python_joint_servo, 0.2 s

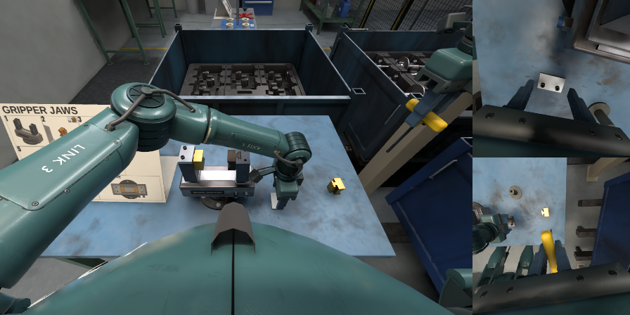R joints 101 73 -81 109 -80 108 -152, 393 -358 331, 0 0 -100, 18 -98 0, 16. L joints 83 -13 -115 71 -89 66 -5, 385 -132 45, 0 0 -100, 100 -1 0, 66. Torso joints 405. Base. Head -1 51. Camera 106 -1 567, 63 -1 -77, -1 -100 0
right.servo_j([1.765, 1.269, -1.406, 1.909, -1.394, 1.885, -2.648])
right.gripper.move(0.016)
left.servo_j([1.449, -0.231, -2.003, 1.244, -1.558, 1.147, -0.082])
left.gripper.move(0.066)
torso.move(0.405)
base.move(0.000, 0.000, 0.000)
head.move(-0.011, 0.884)

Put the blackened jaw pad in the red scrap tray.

right.gripper.move(0.000)
left.servo_j([1.554, -0.192, -1.925, 1.330, -1.499, 1.224, -0.068])
head.move(-0.011, 0.883)
